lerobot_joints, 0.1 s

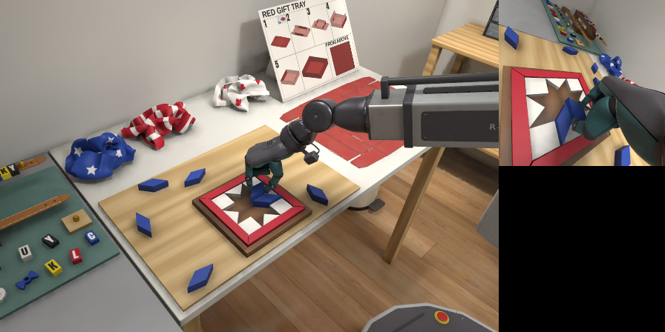R joints -37 73 46 24 -38 -31, 492 418 851, -4 7 -100, 57 82 4, 6, tips 16 29 121, 15 68 123, 7 33 73, -8 29 66, -17 31 59. Torso joints 701. Base. Camera -87 800 1492, 66 -40 -64, -49 -87 4
{"j1.pos": -37.1, "j2.pos": 72.7, "j3.pos": 45.7, "j4.pos": 24.2, "j5.pos": -38.2, "j6.pos": -31.5, "grip.pos": 7, "thumb_x.pos": 15.9, "thumb_y.pos": 29.2, "thumb_z.pos": 120.8, "index_x.pos": 15.1, "index_y.pos": 67.7, "index_z.pos": 122.8, "middle_x.pos": 7.0, "middle_y.pos": 32.9, "middle_z.pos": 72.9, "ring_x.pos": -7.8, "ring_y.pos": 28.7, "ring_z.pos": 66.1, "little_x.pos": -17.2, "little_y.pos": 31.2, "little_z.pos": 58.6, "t1.pos": 701.4, "forward.pos": 0.0, "left.pos": 0.0, "turn_left.pos": 0.0}

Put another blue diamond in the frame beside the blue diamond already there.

{"j1.pos": -37.9, "j2.pos": 72.7, "j3.pos": 45.3, "j4.pos": 19.7, "j5.pos": -37.7, "j6.pos": -29.6, "grip.pos": 0, "thumb_x.pos": 15.9, "thumb_y.pos": 33.2, "thumb_z.pos": 120.8, "index_x.pos": 16.1, "index_y.pos": 60.4, "index_z.pos": 121.7, "middle_x.pos": 6.9, "middle_y.pos": 33.0, "middle_z.pos": 72.9, "ring_x.pos": -7.8, "ring_y.pos": 29.7, "ring_z.pos": 64.1, "little_x.pos": -16.7, "little_y.pos": 31.3, "little_z.pos": 59.3, "t1.pos": 701.0, "forward.pos": -0.1, "left.pos": 0.0, "turn_left.pos": 0.0}
